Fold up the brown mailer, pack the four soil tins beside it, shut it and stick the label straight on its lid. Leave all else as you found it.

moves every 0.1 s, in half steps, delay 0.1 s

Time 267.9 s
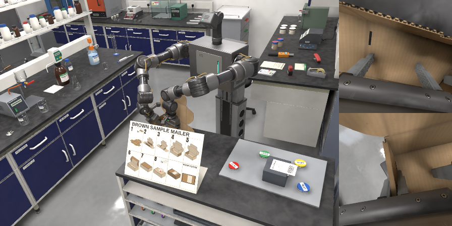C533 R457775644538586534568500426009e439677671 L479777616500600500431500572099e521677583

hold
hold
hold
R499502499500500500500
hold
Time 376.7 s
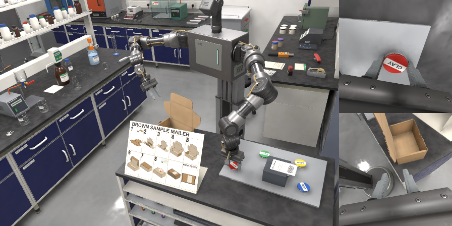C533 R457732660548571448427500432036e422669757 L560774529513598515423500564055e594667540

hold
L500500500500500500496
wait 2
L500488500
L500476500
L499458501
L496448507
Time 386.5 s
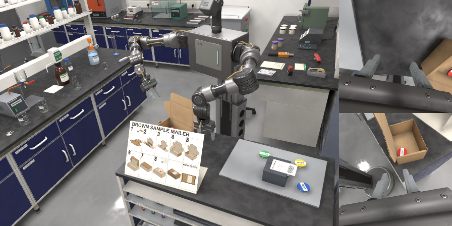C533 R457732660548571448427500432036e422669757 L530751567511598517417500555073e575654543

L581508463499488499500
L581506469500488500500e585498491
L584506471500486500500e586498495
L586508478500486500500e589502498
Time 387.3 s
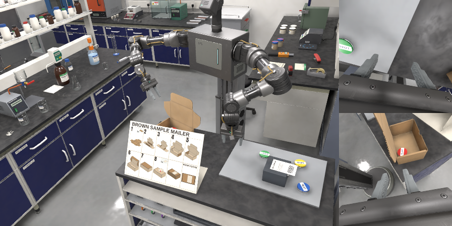C533 R457732660548571448427500432036e422668757 L565755555508598520408500538081e612656541

L587510488500486500500
L587512488499486499500
L589514487499484499505
L587516488500484500500
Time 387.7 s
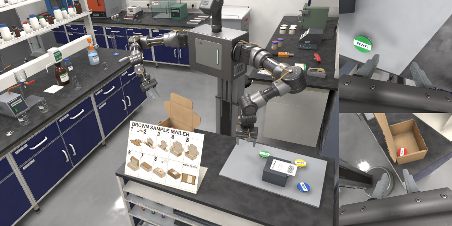C533 R457732660548571448427500432036e422668757 L583757552506598520404500528076e631658545

L587520488500484500500
L582528488500486500500
L573536489500488500500
L546548491500492500500
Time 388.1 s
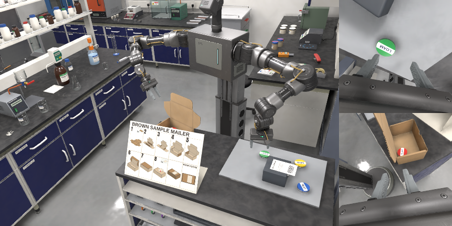C533 R457732660548571448427500432036e422668757 L601761549503598521401500517076e647661552

L520556496
L501548499499500499500
L497532500e488516495
L497516500
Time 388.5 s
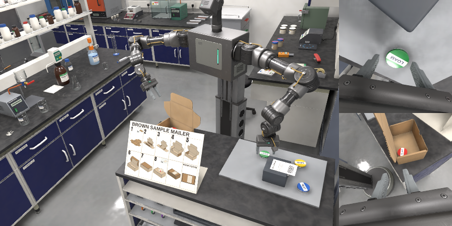C533 R457732660548571448427500432036e422668757 L607772548503598521401500514076e647663552

hold
hold
L500500500500500500496
L500500500
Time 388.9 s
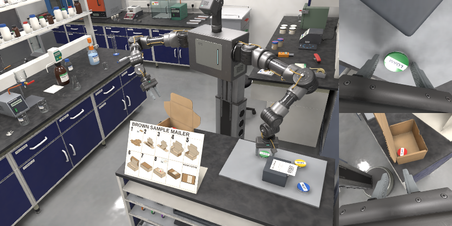C533 R457732660548571448427500432036e422668757 L607774548503598520401500514076e646665552

hold
L500500500500500500496
hold
L501500501500500500496
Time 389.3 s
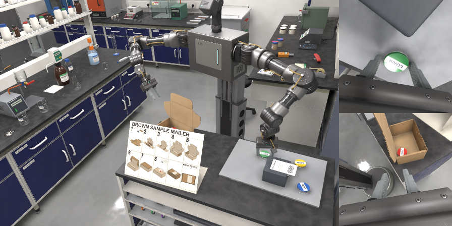C533 R457733660548571448427500432036e422669757 L607774548503598521401500514068e646665552

hold
L500500500500500500496
hold
L500498500500500500496
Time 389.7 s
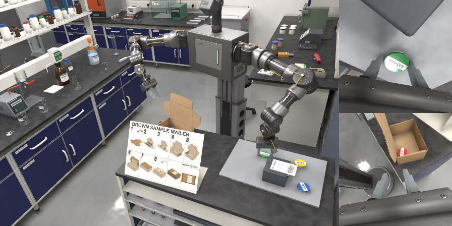C533 R457732660548571448427500432036e422669757 L607774548503598521401500514060e646665552

hold
L500500500500500500496
hold
L500500500500500500496
L500500500500500500505
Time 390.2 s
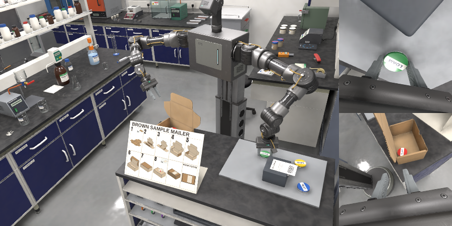C533 R457732660548571448427500432036e422669757 L607774548503598521401500514055e646665552

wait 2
L500490500
L499476501
L497460500
L490448502
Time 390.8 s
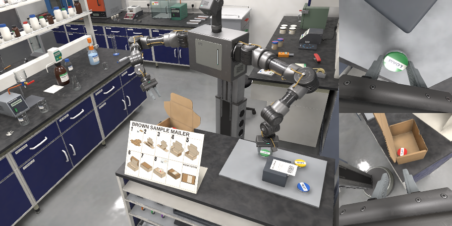C533 R457732660548571448427500432036e422669757 L607770548503598520401500514054e648664553

L465448506500504500500
L438458511500510500500
L420470513500514500500
L414478513501516499500
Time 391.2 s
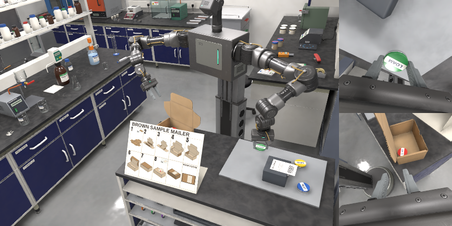C533 R458732660548571448427500432036e422669757 L598761549504598520402500518054e646662552

L414480513501516499500
L414482513501514501500
L414484513501514501500
L416486515500516500500
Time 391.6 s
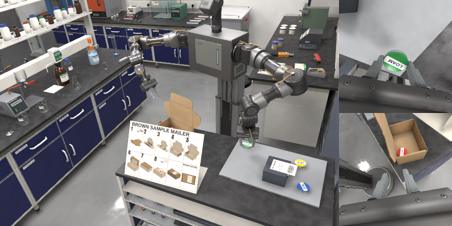C533 R457733660548571448427500432036e422669757 L580757552506598520404500528054e631661545

L414488513500516500500e412490481
L413488512500514500500e410488485
L413488515499514501500e412490486
L416488517499514501500
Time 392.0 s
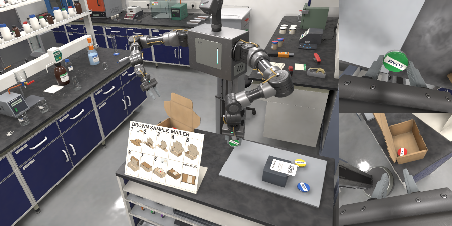C533 R457733660548571448427500432036e422668757 L562754555509598519408500539054e613660541

L417486519501514501500
L414488522501516501500e402478502
Re500500500 L418492527500516500500e401476507
L419492531499514501500e408484511
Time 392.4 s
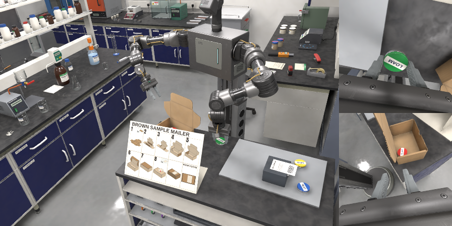C533 R457732660548571448427500432036e422668757 L545752559510598519413500549054e594658540

Re500508503 L424492535500512500500
L424488538500512500500e419494517
L428496545500512500500
L428494548499512501500
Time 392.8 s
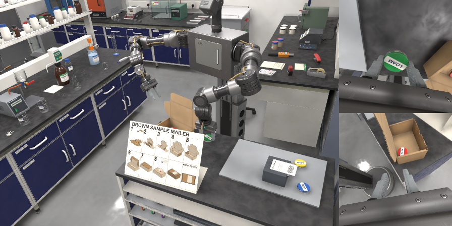C533 R457733660548571448427500432036e422669757 L529751567512598517417500556054e576656543

L433500555500510500500
L436500558500508500500
L437500559500508500500
L436498560500510500500
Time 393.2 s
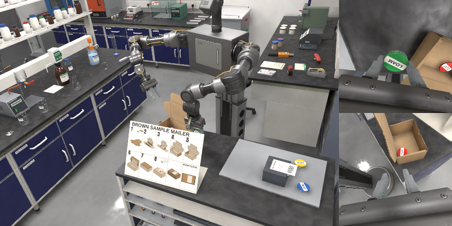C533 R457733660548571448427500432036e422668757 L515750578513598516422500562054e560656549

L439498563501510501500
L442500563501510501500e431500545
Re500500500 L442504563500508500500
L442510563499508501500
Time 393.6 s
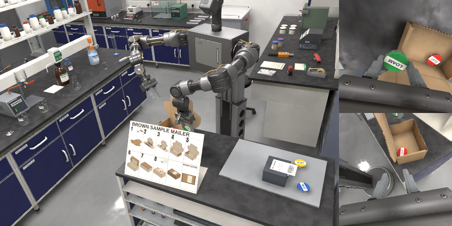C533 R457732660548571448427500432036e422668757 L502750591514598516426500568054e545657557

L451522564499506501500
L458532560499506501500
L478556550e462536541
L491568536e476544529
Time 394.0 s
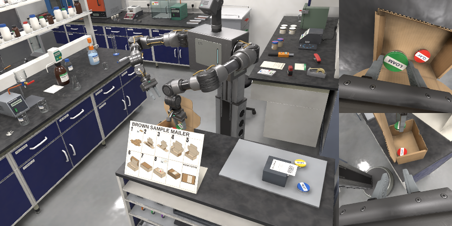C533 R457732660548571448427500432036e422668757 L492756604515598514430501571054e533661568

L501570520e489548517
L505562507e495544512
L504548501
L504532501
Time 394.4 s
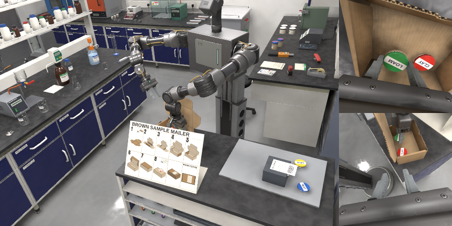C533 R457732660548571448427500432036e422669757 L492770608515598514430501571054e529671573

L502516504
hold
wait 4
L500498497
hold
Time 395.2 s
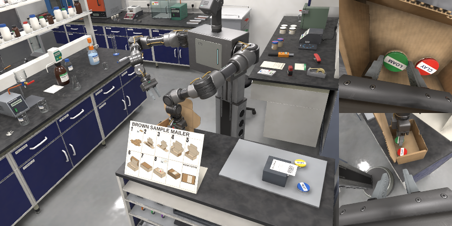C533 R457732660548571448427500432036e422669757 L493773608515598514429500571054e529674574

hold
hold
L500502500
L500504500
L501506501
